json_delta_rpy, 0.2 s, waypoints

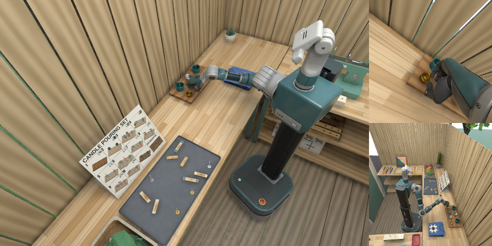R 150 -611 93, 7 -8 -99, 37 -92 10, 5, tips 17 32 106, 18 62 108, 6 43 74, -10 41 66, -21 39 60. Base. Camera 829 266 1187, -34 -51 -79, -78 62 -6

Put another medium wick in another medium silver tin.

{"arm": {"position": {"x": 79.3, "y": 70.9, "z": 2.8}, "rotation": {"roll": 0.9, "pitch": 0.5, "yaw": 3.8}, "thumb": {"thumb_x": 0.1, "thumb_y": -0.3, "thumb_z": 0.3}, "index": {"index_x": -0.1, "index_y": 0.0, "index_z": -0.1}, "middle": {"middle_x": -0.1, "middle_y": 0.0, "middle_z": 0.1}, "ring": {"ring_x": 0.0, "ring_y": 0.0, "ring_z": -0.5}, "little": {"little_x": 0.2, "little_y": 0.0, "little_z": -0.5}}, "base": {"forward": 0.0, "left": -0.4, "turn_left": 0.0}}
